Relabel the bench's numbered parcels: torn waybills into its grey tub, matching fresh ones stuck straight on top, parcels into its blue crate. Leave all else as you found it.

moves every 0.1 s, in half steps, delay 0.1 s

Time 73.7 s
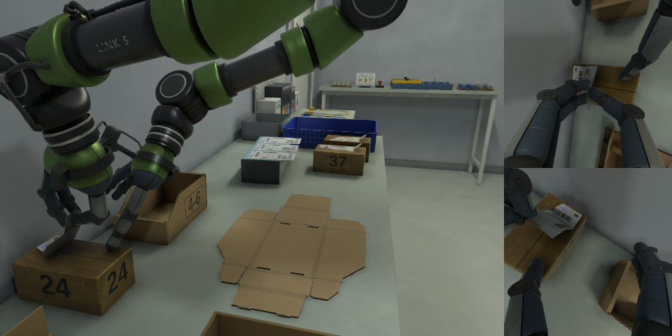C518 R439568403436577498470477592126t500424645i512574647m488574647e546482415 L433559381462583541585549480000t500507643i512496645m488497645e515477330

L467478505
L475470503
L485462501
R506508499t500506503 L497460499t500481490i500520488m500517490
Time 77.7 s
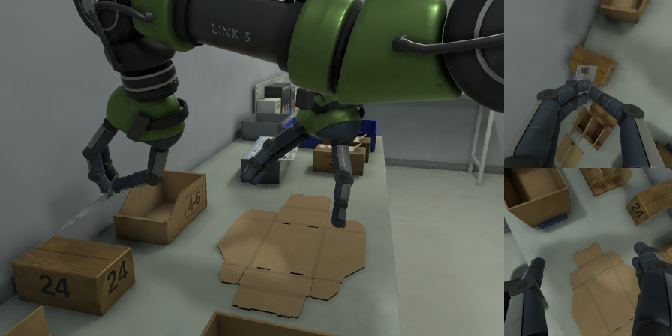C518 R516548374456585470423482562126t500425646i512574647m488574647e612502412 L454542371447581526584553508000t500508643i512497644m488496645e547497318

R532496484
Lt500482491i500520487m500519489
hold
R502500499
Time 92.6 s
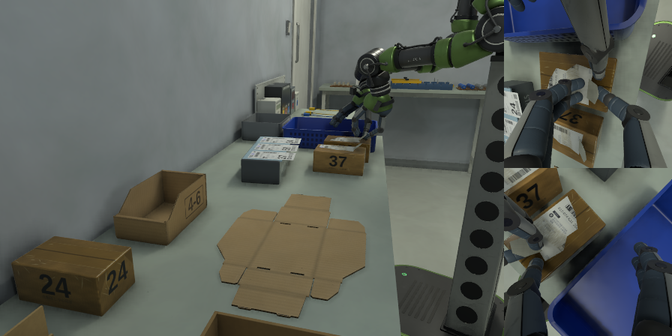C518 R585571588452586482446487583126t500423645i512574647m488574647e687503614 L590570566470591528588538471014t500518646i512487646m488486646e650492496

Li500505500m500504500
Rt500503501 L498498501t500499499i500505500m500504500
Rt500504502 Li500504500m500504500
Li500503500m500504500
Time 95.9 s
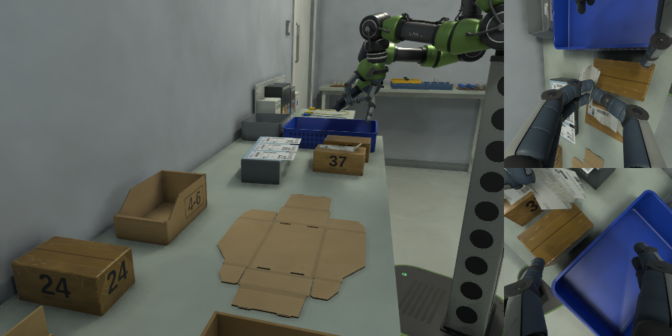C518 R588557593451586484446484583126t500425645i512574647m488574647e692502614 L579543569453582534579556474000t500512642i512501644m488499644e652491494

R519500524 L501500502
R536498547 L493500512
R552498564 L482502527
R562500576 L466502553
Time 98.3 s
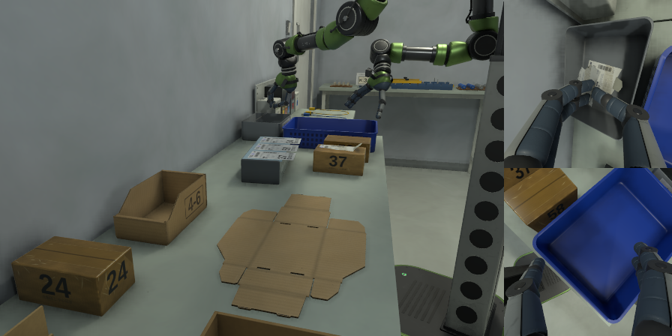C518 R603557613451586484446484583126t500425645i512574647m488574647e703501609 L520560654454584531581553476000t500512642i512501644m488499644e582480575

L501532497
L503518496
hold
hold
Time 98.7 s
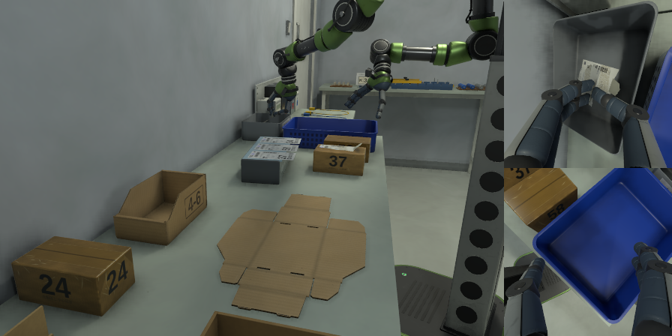C518 R603557613451586484446484583126t500425645i512574647m488574647e703501609 L520567654454584531581553477000t500512642i512501644m488500644e580477578

hold
L503498496500498500500
hold
R501498497
hold
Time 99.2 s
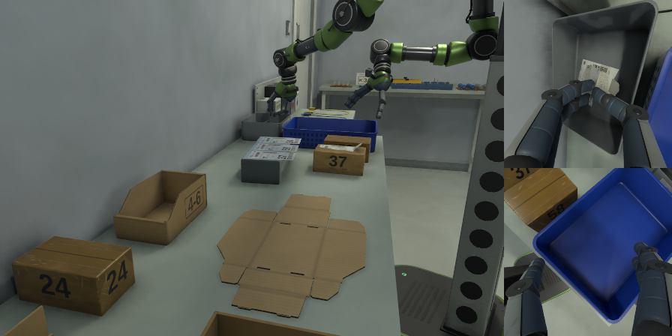C518 R603557612451586484446484583126t500425645i512574647m488574647e703501609 L520567654454584530582553477000t500512642i512501644m488500644e580477578

hold
Lt500491497i500511494m500508496
L501496497t500501500i500501500m500501500
L502494499t500501500i500499500m500499500
Lt500502500i500497500m500497500
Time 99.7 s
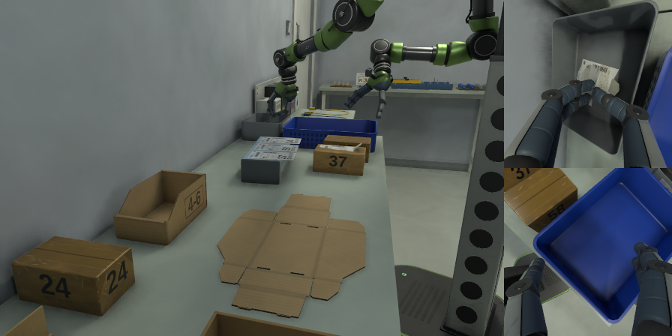C518 R603557612451586484446484583126t500425645i512574647m488574647e703501609 L520567654454584530582553477000t500513643i512501645m488499644e580477578

L502494499t500503500i500496500m500496500
L501490497t500509501i500487501m500486501
L504474496t500518501i500478501m500478501
L509458491t500514502i500478502m500480502
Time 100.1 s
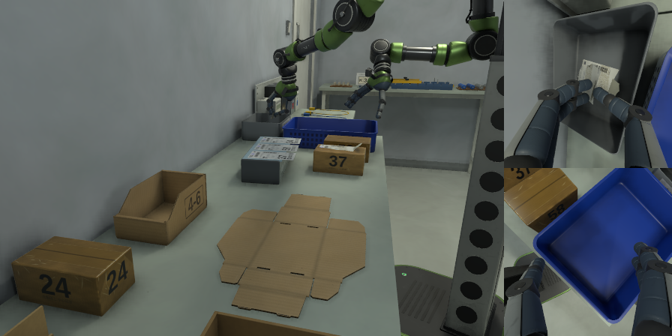C518 R603557612451586484446484583126t500425645i512574647m488574647e703501609 L520566654454584530582553477006t500518643i512495645m488493645e581477578

L513444489t500507501i500484501m500486501
L516442488t500500501
L512458492i500496500
L506478495
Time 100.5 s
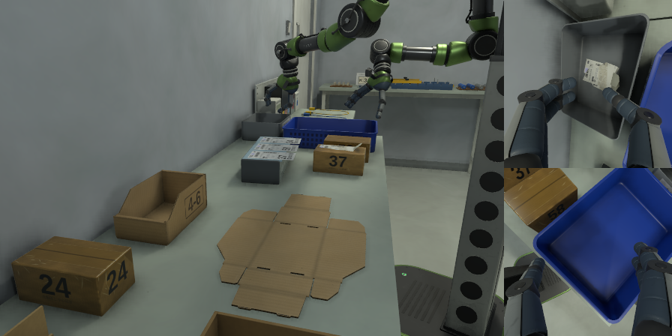C518 R603557612451586484446484583126t500425645i512574647m488574647e703501609 L522559653454584530582553477039t500530645i512474647m488474646e584482573

hold
hold
L502498499
hold
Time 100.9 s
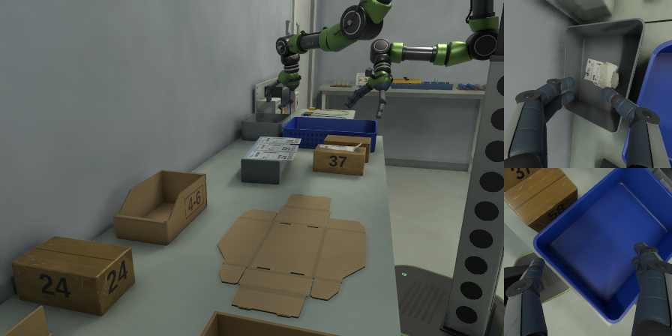C518 R603557612451586484446484583126t500425645i512574647m488574647e703501609 L523556653454584530582553477039t500529645i512472647m488472646e585484572

R501496506503498501500 L502496495502498499500t500508500i500491500m500491500
R500490522508496503500 L500494491503492496500t500517500i500483500m500483500
R497480553516492510500 L498492483505484493500t500524500i500476500m500476500
R493468586528486515500 L497490475509472487500t500526500i500473500m500473500
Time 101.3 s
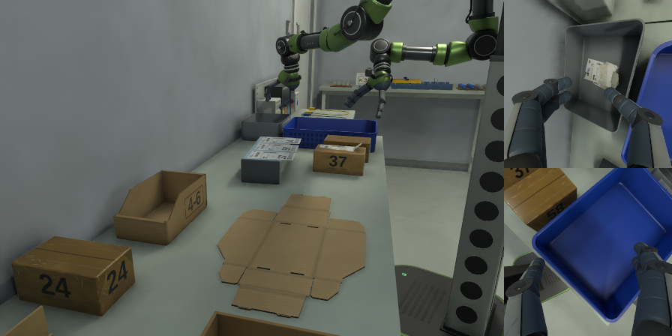C518 R603557614451586485445483582126t500425645i512574647m488574647e703501609 L523556652454584530582553479054t500536646i512465647m488465647e585484571

R491460614534482519500 L495486462514460482500t500524500i500477500m500477500
R491454627539478521500 L495480453518448478500i500484499m500484499
R493458617536480518500 L493478445521442474500
R496466591529484514500 L494478443522438472500
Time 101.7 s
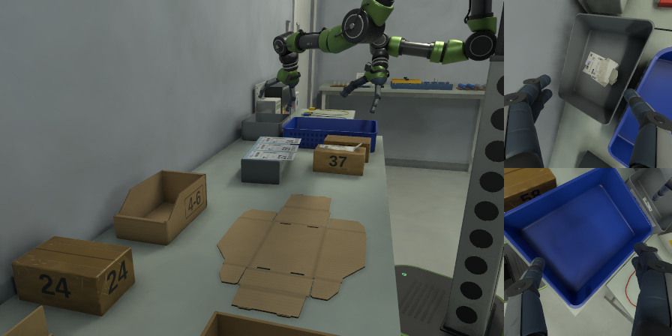C518 R602551631443582494441464572126t500425645i512574647m488574647e700501607 L522554647456586527589545500112t500566646i512436647m488437647e586487566

R498478559521490510500 L491476442521436470500m500498500
R499488530 L493476441521434470500
L491476442521434470500
L491478442522436472500
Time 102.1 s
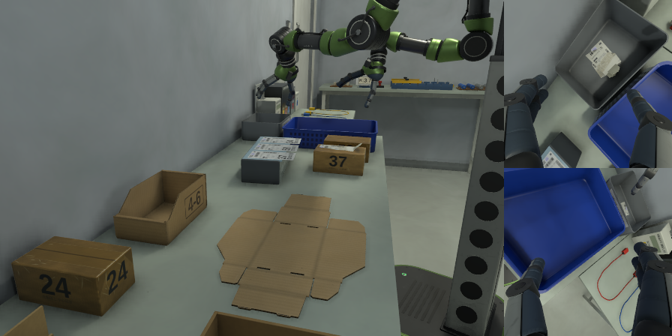C518 R601547644438578500439451562126t500425645i512574647m488574647e697502607 L520550637462590522588528538118t500568646i512433646m488433646e588491558

L492478444520440472500
L493480450517448476500
L497484462514458482500
L497490472510470488500
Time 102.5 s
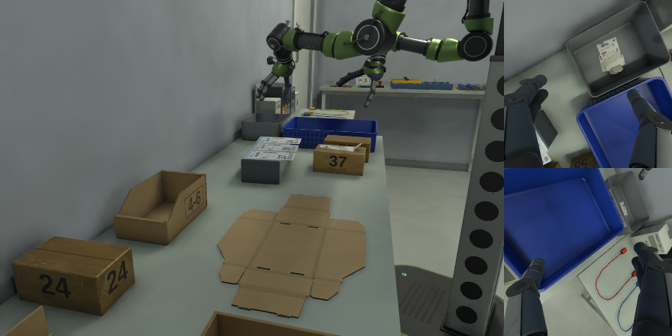C518 R601546644437578501439450561126t500425645i512574647m488574647e697502608 L519547628470593521572508569118t500568646i512433646m488432646e591495550

L498492483507480492500
L500496491
hold
hold
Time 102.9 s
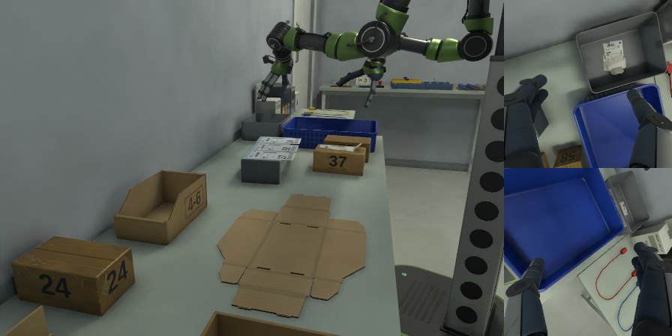C518 R601546644437578501439450561126t500425645i512574647m488574647e697502608 L519545625473594521561500579118t500568646i512433646m488432646e592496547

hold
B500501500
B499505501
B498511503
B497517505
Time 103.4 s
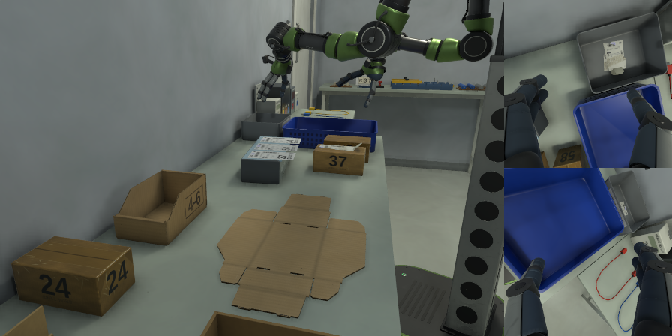C518 R600546643437578501439450561126t500425645i512574647m488574647e697502607 L518545624473594521561500579118t500568646i512433646m488432646e592496546

B496523507
B495528509
B493533510
B492538512
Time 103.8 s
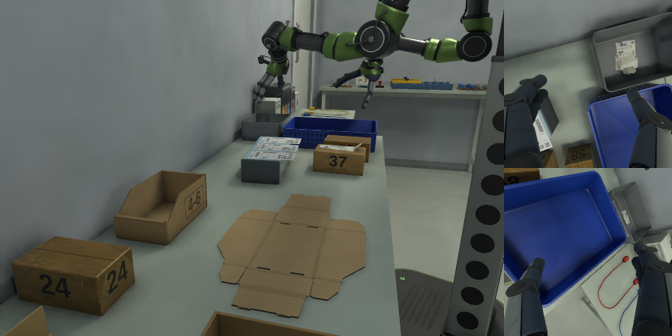C518 R595546634437578499437450560126t500425645i512574647m488574647e692502599 L513545613472594520559500581118t500568646i512433646m488432646e588496537

B492543513
B491548515
B490552516
B489556517
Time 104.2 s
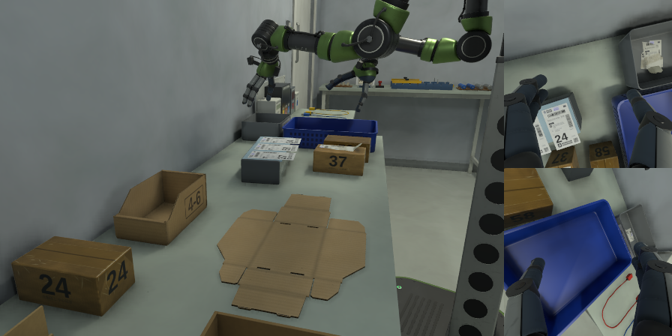C518 R584546615437578497435450558126t500425645i512574647m488574647e682502584 L503545591471594519556500583118t500568646i512433646m488432646e581496518

B488559518
B487563519
B487565520
B487568521
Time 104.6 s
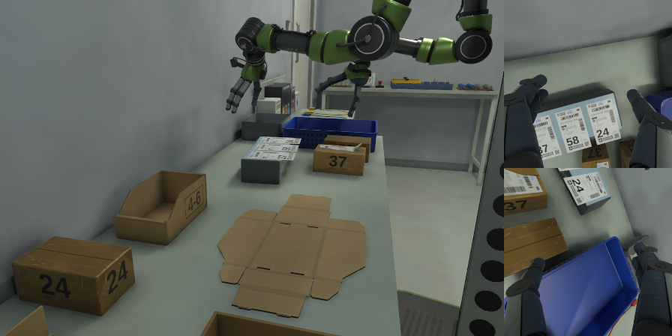C518 R570546588438578494432450554126t500425645i512574647m488574647e670502562 L490545559471594518552500586118t500568646i512433646m488432646e573496490

B486569522
B485571522
B485572522
B486573522
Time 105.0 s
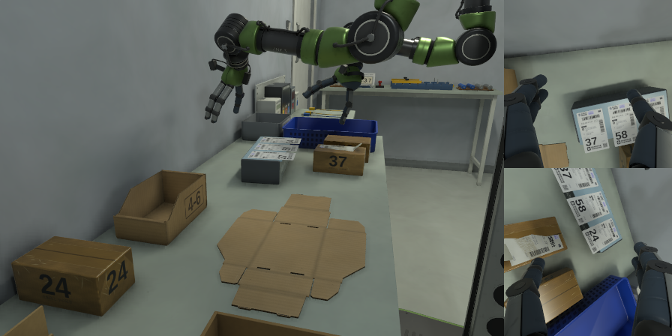C518 R555546555438578490429450550126t500425645i512574647m488574647e657502535 L478545521470594516546500589118t500568646i512433646m488432646e564496458

B486573522
B485572522
B485571522
B486570522
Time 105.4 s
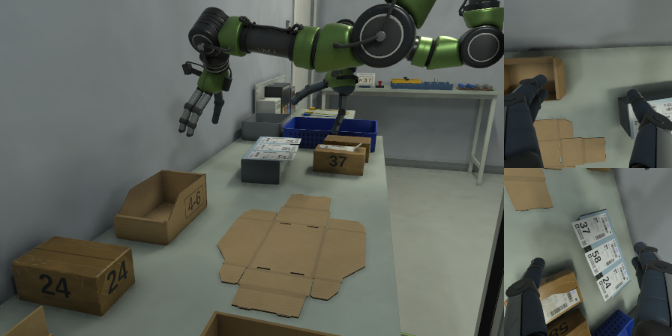C518 R542546519439578486426450545126t500425645i512574647m488574647e645502506 L467545481469594514540500591118t500568646i512433646m488432646e557496423

B487569521
B487566520
B487564519
B488561519
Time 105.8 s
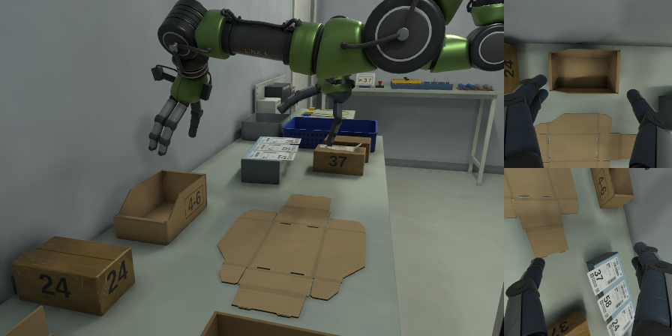C518 R532546484440578482423450540126t500425645i512574647m488574647e635502479 L459545442468594512535500594118t500568646i512433646m488432646e553496390

B489557518
B489553516
B490549515
B491545514
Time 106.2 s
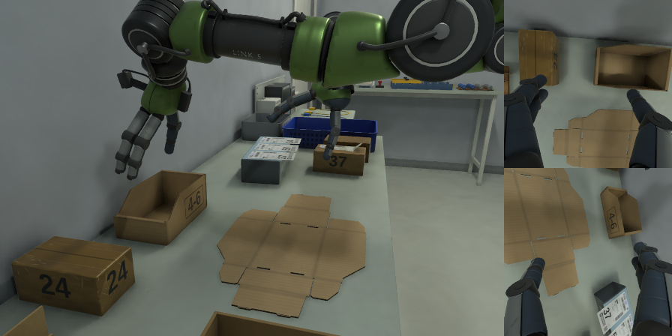C518 R525546455441578479421450536126t500425645i512574647m488574647e629502455 L455545408467594511530500595118t500568646i512433646m488432646e551496361

B493540513
B493535510
B494530509
B495524507
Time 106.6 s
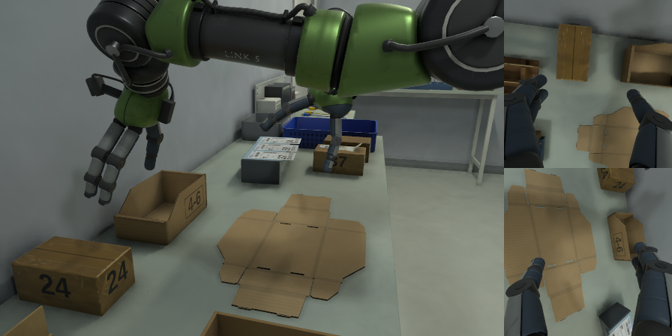C518 R521546433442578477420450533126t500425645i512574647m488574647e625502437 L453545384467594509526500597118t500568646i512433646m488432646e551496341

B497519506
B498513504
B499507502
hold
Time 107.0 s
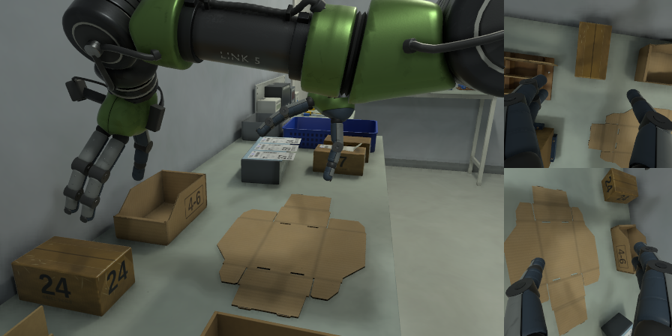C518 R520546423442578476419450532126t500425645i512574647m488574647e623502429 L452545373467594509524500597118t500568646i512433646m488432646e551496332

hold
hold
hold
hold
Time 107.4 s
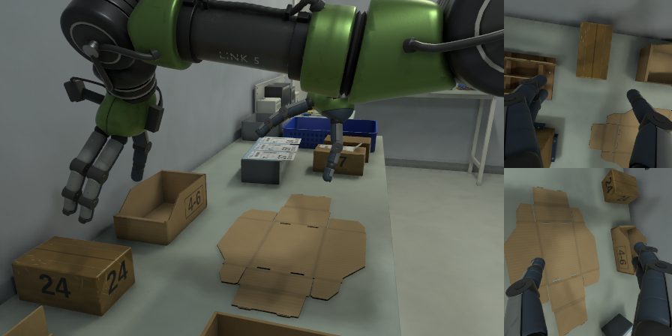C518 R520546423442578476419450532126t500425645i512574647m488574647e623502428 L452545373467594509524500597118t500568646i512433646m488432646e551496331

hold
R501502497 L501502497
R502516499e498516501 L502514499e498516501
R503534501e498534501 L503532501e498534501
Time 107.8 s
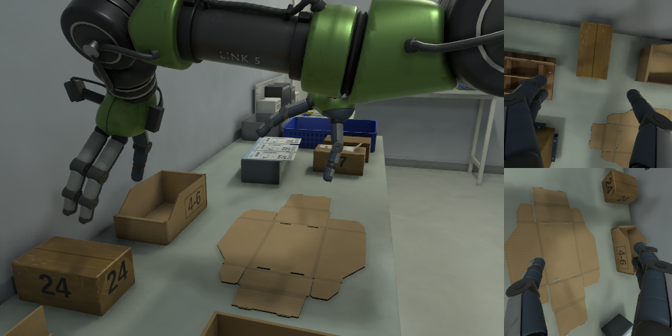C518 R520546423442578476419450532126t500425645i512574647m488574647e623502428 L452545373467594509524500597118t500568646i512433646m488432646e551496331

R503552501e498550501 L503550501e498548501
R503560501e498554501 L503560501e498552501
R502560499e498554501 L502560499e498552501
R502550499e498554501 L502552499e498552501
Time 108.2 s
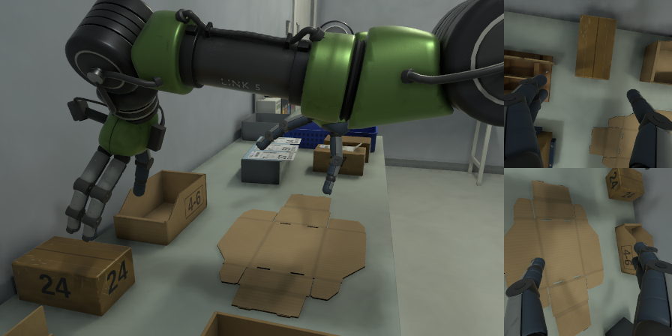C518 R520554423442578476419450532126t500425645i512574647m488574647e623508428 L452553373467594509524500597118t500568646i512433646m488432646e551503331

R502534499e496548502 L502534499e498546501
hold
hold
hold
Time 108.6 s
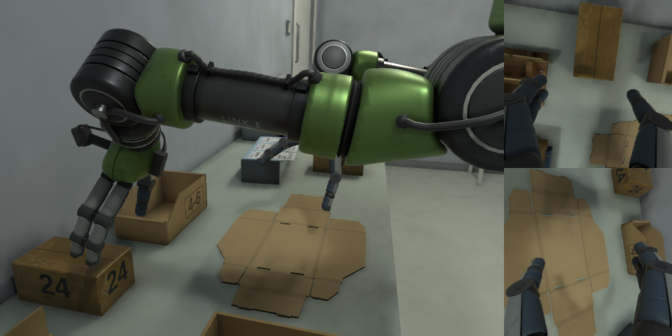C518 R520561423442578476419450532126t500425645i512574647m488574647e623516428 L452560373467594509524500597118t500568646i512433646m488432646e551511331

hold
L482506509
L458512519500502500500
L426520532
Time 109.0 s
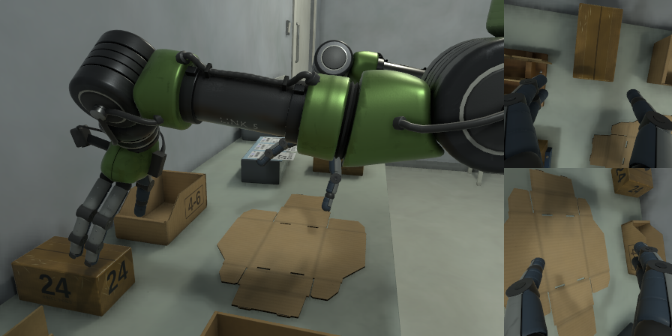C518 R520561423442578476419450532126t500425645i512574647m488574647e623517428 L451560373467594509524500597118t500568646i512433646m488432646e550511331

L409526541
L416522537500502500500
L438516528
L468508516
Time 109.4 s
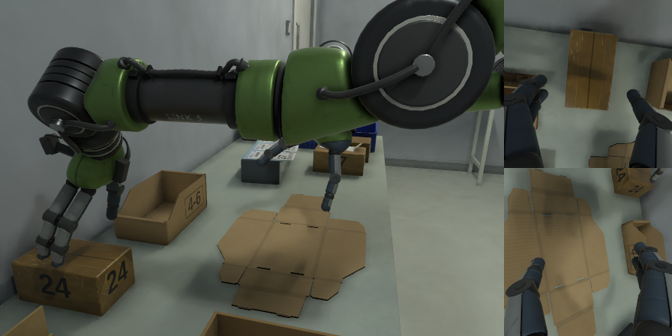C518 R520561423442578476419450532126t500425645i512574647m488574647e623517428 L436565380467594509526500597118t500568646i512433646m488432646e535503336

hold
hold
hold
hold
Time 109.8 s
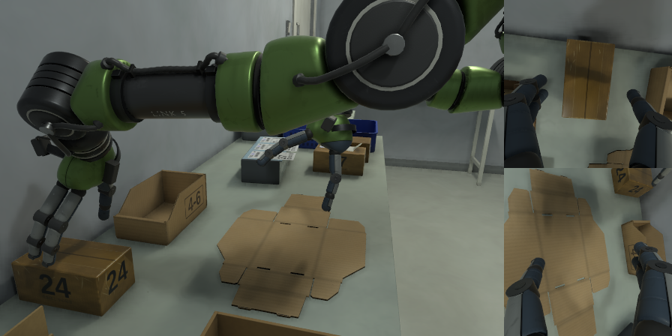C518 R520561423442578476419450532126t500425645i512574647m488574647e623517428 L434565381467594509526500597118t500568646i512433646m488432646e530499337

hold
hold
L492524502500502500500t500496500i500505500m500505500
L484550503
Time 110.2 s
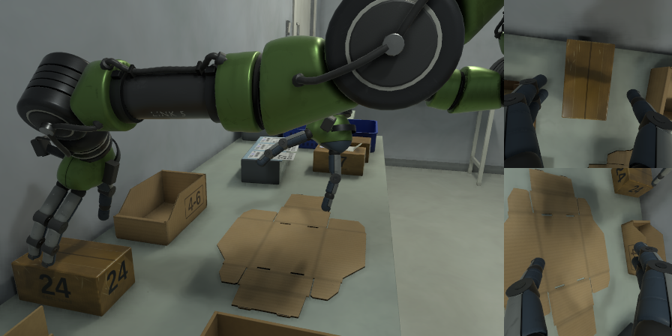C518 R520561423442578476419450532126t500425645i512574647m488574647e623517428 L433566381467594509526500597118t500568646i512433646m488433646e530499337

L483564502t500496500i500505500m500505500
L489560501t500496500i500505500m500505500
L494554501t500496500i500505500m500505500
L498548501t500496500i500505500m500505500
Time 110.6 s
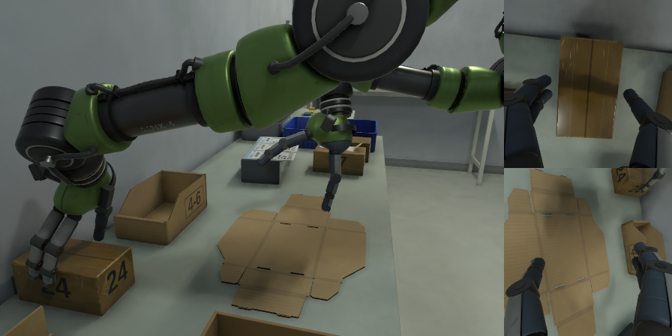C518 R520561423442578476419450532126t500425645i512574647m488574647e623517428 L431576382467594509527500596105t500562646i512440646m488440647e524494339

L500532500t500496499i500505500m500505500
Lt500496499i500505500m500505500
Lt500496500i500505500m500505500
Lt500494500i500505500m500505500
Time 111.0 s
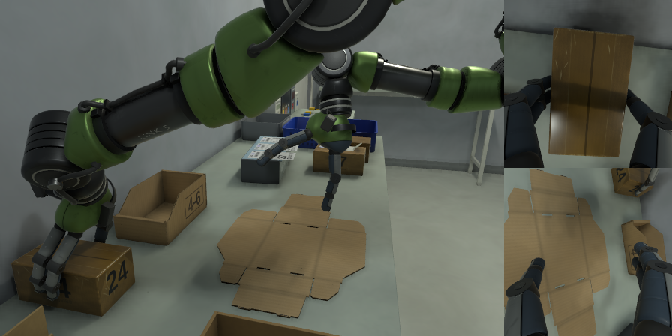C518 R520561423442578476419450532126t500425645i512574647m488574647e623517428 L430581382467594509527500596094t500557645i512446646m488446646e518488340

Lt500494500i500506500m500505500
Lt500495500i500506500m500505500
Lt500499500i500501500m500501500
Lt500495501i500504501m500504501
Lt500490501i500507501m500507501
Lt500487500i500510500m500509500
L504498498m500509500
L504496498t500488500i500510500m500509500
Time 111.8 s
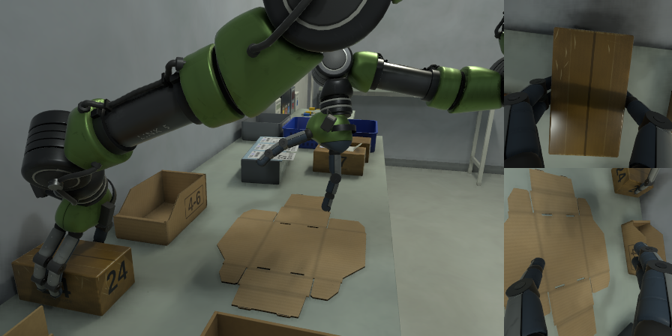C518 R520561423442578476419450532126t500425645i512574647m488574647e623517428 L430581382467594509527500596084t500551646i512450647m488450647e518488340

L504486498m500509500
L504470498
L503442501
L504416500
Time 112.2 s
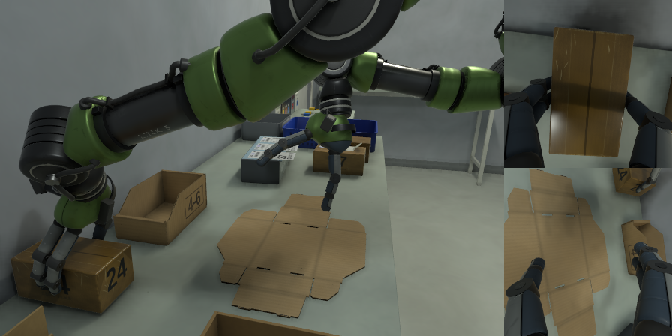C518 R520561423442578476419450532126t500425645i512574647m488574647e623517428 L430579382467594509527500596084t500551645i512450647m488450647e519490340

L504396500
L504392500
L502404499
L502422499
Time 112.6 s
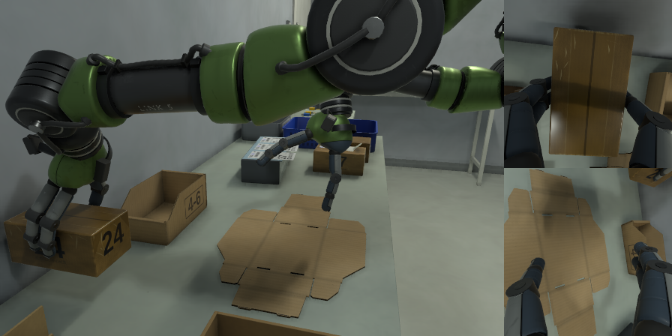C518 R520561423442578476419450532126t500425645i512574647m488574647e623517428 L430563382467594509527500596084t500551645i512450647m488450647e526496338

L502452499
hold
hold
hold
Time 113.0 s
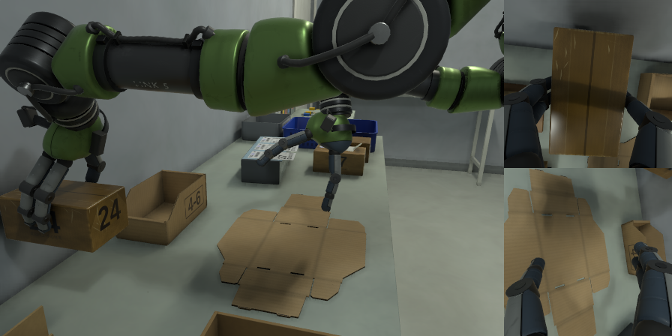C518 R520561423442578476419450532126t500425645i512574647m488574647e623517428 L430555382467594509527500596084t500551645i512450647m488450647e528497338

hold
R498490487500502500500t500509500i500492500m500492500 L513496496
R494480474500504500500t500512500i500488500m500488500 L525496492498502501500
R488464453499506498500t500512500i500489500m500489500 L548496483498504501500
R484454441499510498500t500511499i500490499m500490499 L571494476500506500500
